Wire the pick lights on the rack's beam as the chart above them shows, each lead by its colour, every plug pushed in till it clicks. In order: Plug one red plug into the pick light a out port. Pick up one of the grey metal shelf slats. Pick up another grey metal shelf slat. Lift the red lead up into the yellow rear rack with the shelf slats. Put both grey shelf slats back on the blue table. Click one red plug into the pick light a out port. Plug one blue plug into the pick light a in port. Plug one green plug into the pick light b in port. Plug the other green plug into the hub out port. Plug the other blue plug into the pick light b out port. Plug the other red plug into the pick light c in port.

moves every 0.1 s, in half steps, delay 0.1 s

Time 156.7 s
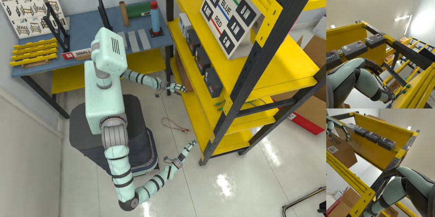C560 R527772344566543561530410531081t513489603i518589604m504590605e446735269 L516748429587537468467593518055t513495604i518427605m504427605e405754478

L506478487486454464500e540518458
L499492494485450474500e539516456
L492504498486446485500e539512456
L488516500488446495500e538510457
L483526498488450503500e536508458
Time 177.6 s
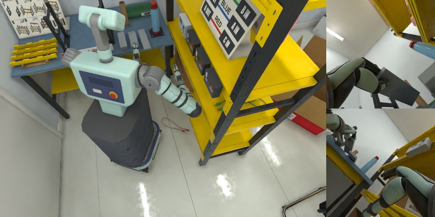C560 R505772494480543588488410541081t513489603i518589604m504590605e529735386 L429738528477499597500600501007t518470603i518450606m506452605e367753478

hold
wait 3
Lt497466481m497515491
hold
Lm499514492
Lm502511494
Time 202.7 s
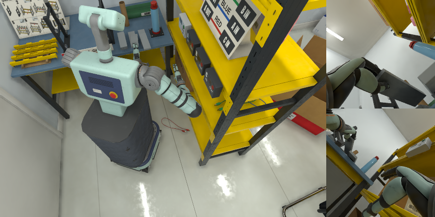C560 R505772494480543588488410541081t513489603i518589604m504590605e529735386 L429738528477499597499600501009t513473604i518451605m504451605e367753478

hold
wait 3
R491490505503500501500t500506501i500494501m500496500 L495494499t501482494i499511496
R481484511508500502500t500508501i500492501m500495500 L489492497t501481493i499512495m500508496
R470478520513500502500i500494501m500495500 L485492495e488496507
R458472527516500504500t500505500i500496500m500495500 L483490494
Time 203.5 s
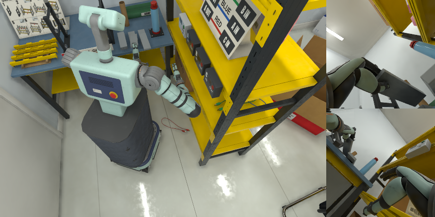C560 R502770496480539590489408538076t513495604i518583605m504586605e528736387 L428737528477499597499600500009t513473604i518451605m503451605e366753478

R449466532521498504500m500495500 L480486493
R444464535524498505500t500504500i500496500m500495500 L477484493
R441466537524500505500i500498500m499500500 L476486491
R438470536525500506500t500508501i500495501m500499500 L476488491
R436472537525498506500t500502500i500497500m500498500 L477486493
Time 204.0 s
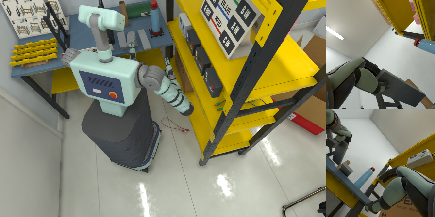C560 R488761507478518596494402517066t513501604i517578605m503581605e519746395 L422734526477500597499600500009t513473604i518451605m503451605e361753479

R436474537522498506500t500503500i500498500m500499500 L477484493
R435476536518500503500t500509500i500495500m500497500 L476484491
R431476533513500502500t500503500i500497500m500495500 L478484490
R426478532 L479484492
R423480531t499500500i500497500m500495500 L479484492
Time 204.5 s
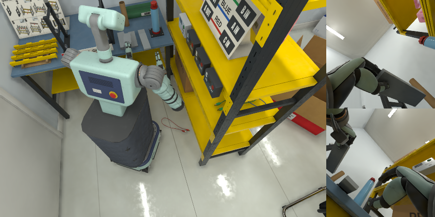C560 R469754517477501597498400500053t513509605i517572605m504576605e506755408 L416731524477500597500600500009t513473604i518451605m503451605e355753478

R432482535500500500500t500501500m500495500 L479484492
R448488542t500502500i500499500m500499500 L480484493
R465492548t501510500i500495500m500498500 L483484494
R477494548t500504500i500496500m500495500 L485486495
R486496540 L490488494
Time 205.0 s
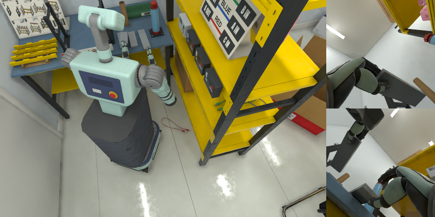C560 R455751529477500597498400500044t513513605i517568605m504571605e494758420 L411727522477500597500600500009t513473604i518451605m503451605e349753477

R491496528t499500500m500499500 L494490494e495494507
R496496514t500506499i500496499m500500499 L497494495
Rt500499500i500499500m500498500
Rt500498500
hold
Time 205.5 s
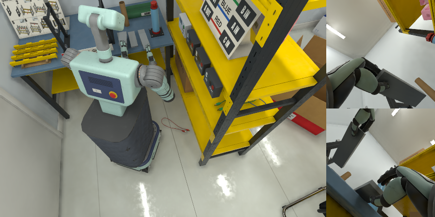C560 R453751535477501597498400500038t513515604i517564605m504567605e492757427 L410726522477499597499600501009t513473604i518451605m503451605e348752477

Rt500503500i500497500m500498500
R499498505t500505500i500495500m500495500
R495500512i500495500m500495500
R495500515t500504500i500495500m500495500
R496498514t500501500i500499500m500499500
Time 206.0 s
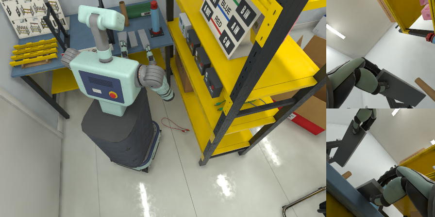C560 R452752537477501597498400500030t513518604i517560605m504561605e491757428 L410726522477499597500600501009t513473604i518451605m503451605e348752477

R500498507t501508499i500495499m500498499
Rt500500499i500499500m500499500
Rt500507499i500495499m500497500
Rt500500501i500499500m500499500
Rt500502501i500496500m500495500
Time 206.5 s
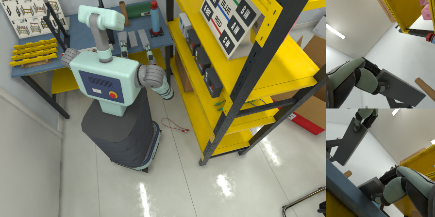C560 R452752538477501597498400500021t513523604i517555605m504558605e490757430 L410726522477499597500600501009t513473604i518451605m503451605e348752477

Rt500502500
Rt500504500i500496500m500496500
Rt500504500i500496500m500495500
Rt500504500i501500500m500495500
Rt500504500i500501500m500495500
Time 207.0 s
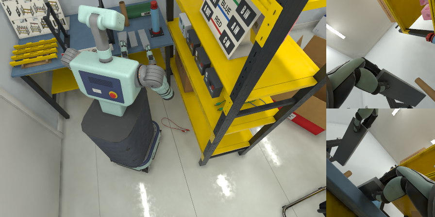C560 R452752538477501597498400500012t513527605i517551605m504552605e490757430 L410726522477499597500600501009t513473604i518451605m503451605e348752477

Rt500503499i500498499m500499499
Rt501510497i500492498m500497498
Rt501517493i500488496m500494497 Lt500481493m501507497
Rt502519493i499487496m500493497
Rm500493497
Ri499487495
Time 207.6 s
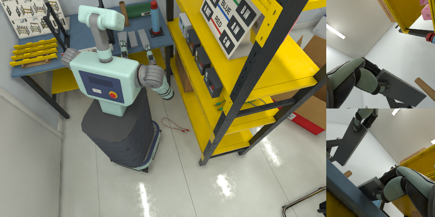C560 R452752538477501597498400500009t513529604i518551605m504551605e490757430 L410726522477499597500600501009t512472604i518451605m503451605e348752477

hold
Rt502518493m500493497
R499494498
R501486497
R501476495e512498500
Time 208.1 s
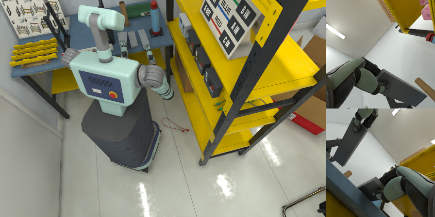C560 R452752538477501597498400500009t513529604i518550605m503551605e490757430 L410726522477499597500600501009t512472604i518451605m504451605e348752477

R500468493
R500464493
R500464493
R501464495
R501464495
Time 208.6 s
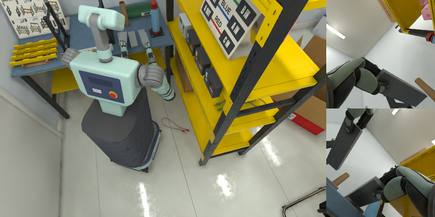C560 R453744537477501597498400501009t513529604i518550605m503551605e493757428 L410726522477499597500600501009t512472604i518451605m504451605e348752477

R500468496
R500474496 Lt502481493m500508496
R500482496503500501500
R501490497
hold
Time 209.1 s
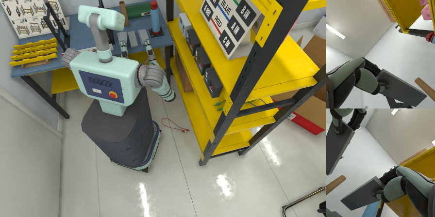C560 R453737537477501597498400500009t513529604i518550605m503551605e493757427 L410726522477499597500600501009t512472604i518451605m503451605e348752477

hold
hold
B496500500
B485500500
B470500501
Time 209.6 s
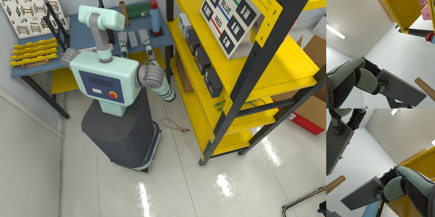C560 R453738536477501597498400500009t513529604i518550605m503551605e493757426 L410727521477500597499600500009t512472604i518451605m503451605e347752477

B457500501
B449500500
B446500500
B449500500
B458500500
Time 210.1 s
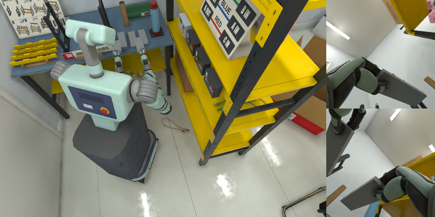C560 R445737510477500597498400500009t513529604i518550605m503551605e486757404 L402726495477499597500600501009t512472604i518451605m503451605e341753454

B471500500
L501500506 B486500500
hold
hold
hold
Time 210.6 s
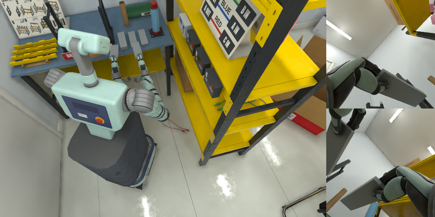C560 R442737501477501597498400500009t513529604i518550605m503551605e483757391 L399726486477499597499600500009t512472604i518451605m503451605e337752441

hold
hold
hold
hold
hold
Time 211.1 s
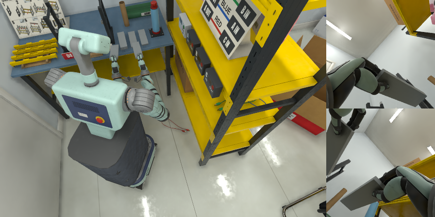C560 R442737501477500597498400500009t513529604i518550605m503551605e483757391 L399726486477499597500600501009t512472604i518451605m503451605e337752441

hold
hold
Re521490513
Re546478527
R499496498e556468537
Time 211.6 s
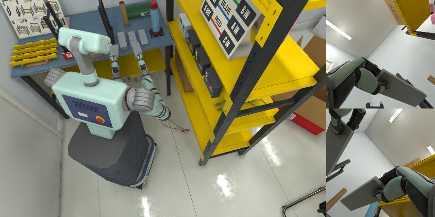C560 R442737501477500597498400500009t513529604i518550605m503551605e485756392 L399726486477499597500600501009t512472604i518451605m503451605e337752441

Re558460545
Re554452549 Lt503481493
Re550448554
Re541446555
R500498500e524464537
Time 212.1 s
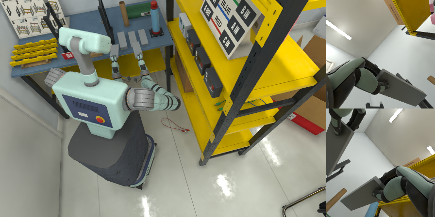C560 R442737501477500597498400500009t513529604i518550605m503551605e500745404 L399726486477499597499600501009t513472604i518451605m503451605e337752441

hold
hold
hold
hold
R505504493497500499500 L499502498497500499500
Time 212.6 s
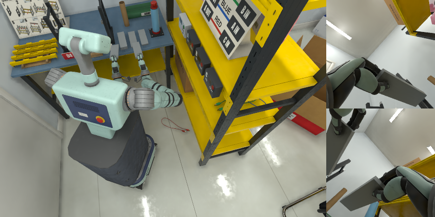C560 R442737501477500597498400500008t513529604i518550605m503551605e503740408 L399726486477499597500600501009t513472604i518451605m503451605e337753441

R510514485495500499500 L500506500494500497500
R516524477493502500500 L498510501490500494500
R525534472490502499500 L498514501487500494500
R531544466486502496500 L497518499484498493500
R534552464486502496500 L497520499482498492500
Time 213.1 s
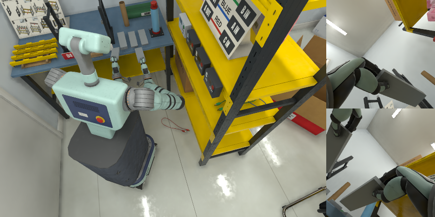C560 R447745496478509597497400508008t513529604i518550605m503551605e506741403 L399730487477509597504600491009t513472604i518451605m503451605e338753440

R534554464485502497500 L497524499481500490500
R533554462485502497500e521494469 L496524500481500490500
R532554460485504497500 L496524500481498490500
R532552463482504497500 L495524499481498490500
R531550461481504499500 L495524499481500490500
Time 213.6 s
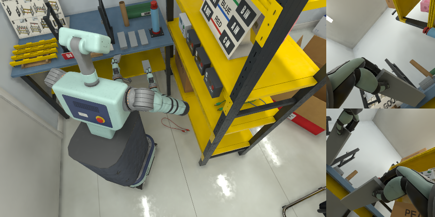C560 R457762485481525595494403524009t513529604i518550605m503551605e512741392 L398738487477530593513595472009t513473604i518451605m503451605e339755436

R532550460483506498500 L496524500481500490500e501500502
R534552464482508497500 L495526499482500492500
R535554468481508499500 L493526500480500493500
R536556470481512499500e504500479 L495526499479498492500
R534556471481514499500 L495526496481498490500
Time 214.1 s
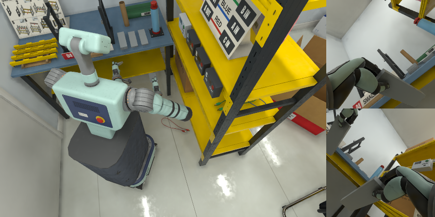C560 R467778475488542590496409542009t513529604i518550605m503551605e516740383 L396747488480549585520587455009t513473604i518451605m503451605e339756434

R530556480481514499500 L494526494481498490500
R526552489481516499500 L493526492481498490500
R520550498482518501500 L491526492481498490500
R516548504483520503500 L491526492482498492500
R514548504483522503500 L492528491480500493500t501481492m501507497e496506481
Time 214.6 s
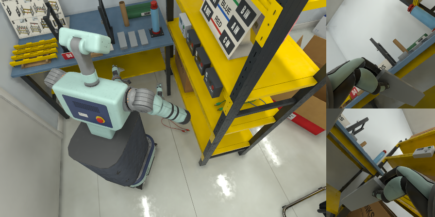C560 R475795472500557582504418557008t513529604i518550605m503551605e513743379 L395756486484566573528574440009t513473604i518451605m503451605e338757432

R514546504483522503500 L491528492479500492500
R512542505483522503500 L489528490481498490500
R507538505483522503500e472518512 L488532488481498490500
R506532503484522505500 L489532490481498490500
R504528502486520508500 L490532494480498493500
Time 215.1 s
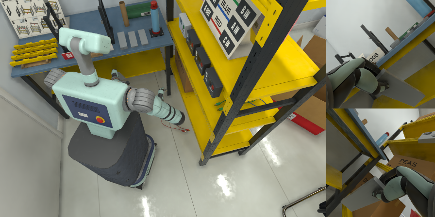C560 R479809473514570570520428567008t513529604i518550605m503551605e505749381 L393767483489580559534559427009t513472604i518451605m504451605e336758428

R500526500489520509500 L489534493480498493500
R502524499490522511500 L488534491480498493500
R503524501489522513500 L488536491480496493500
R503522501490520515500 L486538492480496493500e486490515
R502520499492520514500 L488540491478498494500
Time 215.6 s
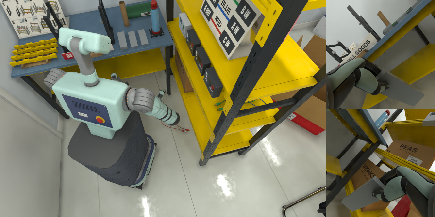C560 R481818473519579559541439568008t513529604i518550605m503551605e498753382 L390778481493591542540541418009t513472604i518451605m504451605e333757429

R502518499491520512500 L489542493478498494500
R502516499489520513500 L492546498484496496500
R502514499489522513500 L493548504487494498500
R502514499491522512500 L492552509488494500500
R499514498492520514500t501518493i499487494m501493497 L490556515489492502500
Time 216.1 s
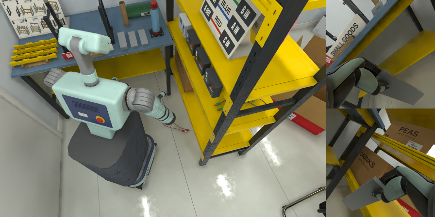C560 R481824472518586547561452563008t513529604i518550605m503551605e492755384 L387792481495596526544526414009t513472604i518451605m504451605e330755432

R501512497493520516500 L489556518491492501500
R501512497493520516500 L489554518490492499500
R499512494495520515500 L486550520494488494500
R498510492496520516500 L484550521497484490500
R497510490496520516500 L482550520498484489500
